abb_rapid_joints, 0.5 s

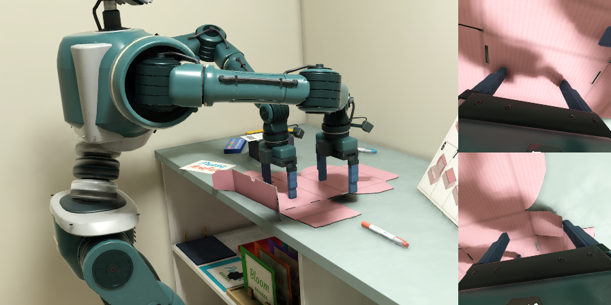R joints 82 24 -100 77 87 -74 50, 522 -105 843, 0 3 -100, 8 -100 -3, 110. L joints 96 8 -125 92 96 -56 84, 421 16 815, 1 0 -100, 7 -100 0, 110. Torso joints 393. Base. Camera -323 -1408 1338, 38 89 -25, 91 -41 -8
T_ROB_R: MoveAbsJ [82.2,23.7,-99.8,77.2,86.7,-74.4,49.7], vmax, fine, tool0;
T_ROB_R: g_MoveTo 110.0;
T_ROB_L: MoveAbsJ [96.1,8.3,-125.2,92.0,95.7,-55.7,84.3], vmax, fine, tool0;
T_ROB_L: g_MoveTo 109.9;
Set_torso [392.8];
Set_base [0.0,0.0,0.0];

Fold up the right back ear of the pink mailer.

T_ROB_R: MoveAbsJ [83.2,22.8,-98.7,77.5,87.8,-75.7,50.6], vmax, fine, tool0;
T_ROB_R: g_MoveTo 109.7;
T_ROB_L: MoveAbsJ [95.1,8.0,-125.7,91.4,95.3,-55.0,83.9], vmax, fine, tool0;
T_ROB_L: g_MoveTo 110.0;
Set_torso [392.0];
Set_base [-0.2,0.0,0.0];
